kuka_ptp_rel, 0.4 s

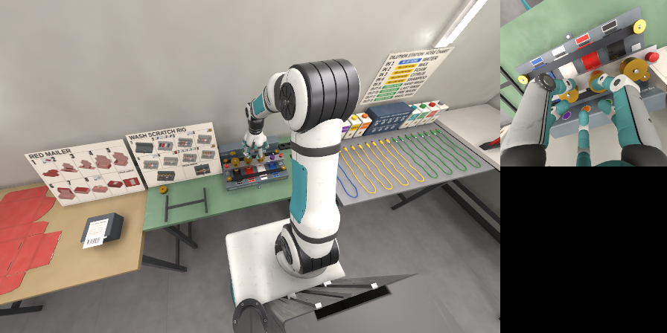R joints -1 22 112 0 46 -11, 548 7 178, 0 0 -100, 98 21 0, 51, tips 0 -34 147, 32 -10 147, 20 27 146, -20 27 146, -32 -10 146. Torso joints 721. Base. Head -14 54. Camera 12 168 837, 56 -14 -81, -25 -97 0

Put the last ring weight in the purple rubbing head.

PTP_REL {A1 -9.12, A2 0.58, A3 -0.92, A4 -0.05, A5 -0.35, A6 11.79}
GRIP(51.5)
